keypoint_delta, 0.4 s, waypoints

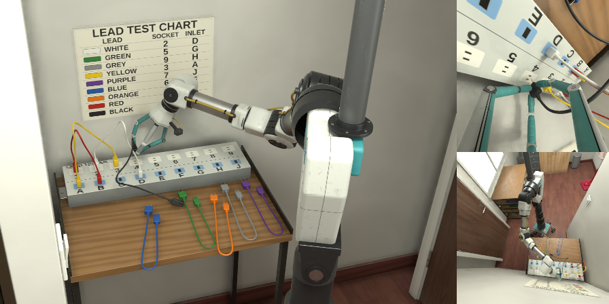R -267 1198 1789, -54 84 0, -79 -51 -35, 16, tips 0 -9 195, 18 5 198, -15 4 198. Base. Camera 2116, 2 56 83, 100 -3 0

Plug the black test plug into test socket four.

R500506500488493495511508506t500503499i476496491m522495492 B500500500
